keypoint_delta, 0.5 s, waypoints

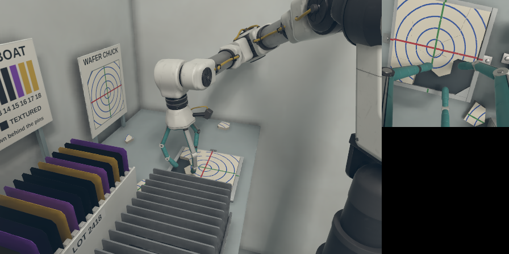R -4 492 689, 14 99 4, -57 12 -82, 59, tips 0 -36 199, 31 18 199, -31 18 199. Base. Camera 1337, 1 47 88, 100 -1 0

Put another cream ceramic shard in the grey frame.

R467497481406511507560491482t500500500i500500500m500500500 B500500500
